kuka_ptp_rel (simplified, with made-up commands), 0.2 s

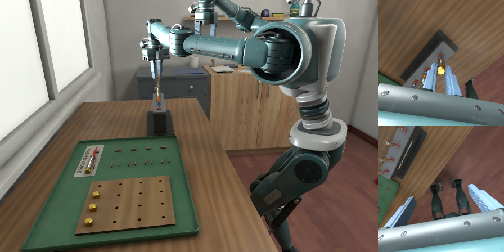R joints 103 10 -68 85 -78 115 -100, 416 -3 331, 0 0 -100, 0 -100 0, 110. L joints 94 9 -84 46 -91 98 -164, 608 97 187, 0 0 -100, -35 -94 0, 17. Torso joints 378. Base. Camera -187 1048 442, 51 -77 -38, -84 -55 0

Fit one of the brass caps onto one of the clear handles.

R: PTP_REL {A1 0.01, A2 0.04, A3 0.03, A4 0.11, A5 0.03, A6 0.00, A7 0.08}
L: PTP_REL {A1 -0.05, A2 0.56, A3 0.12, A4 0.96, A5 0.02, A6 -0.22, A7 0.70}
L: GRIP(31.7)
